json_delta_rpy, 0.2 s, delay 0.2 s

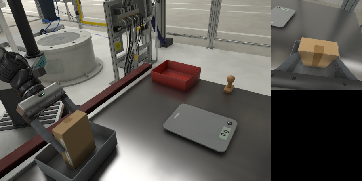R 445 378 95, 45 55 -71, 78 -63 0, 98. Camera 896 529 512, -84 9 -54, 15 99 -7

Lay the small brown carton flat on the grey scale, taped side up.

{"arm": {"position": {"x": 0.2, "y": -0.7, "z": 23.9}, "grip": 0.69}}
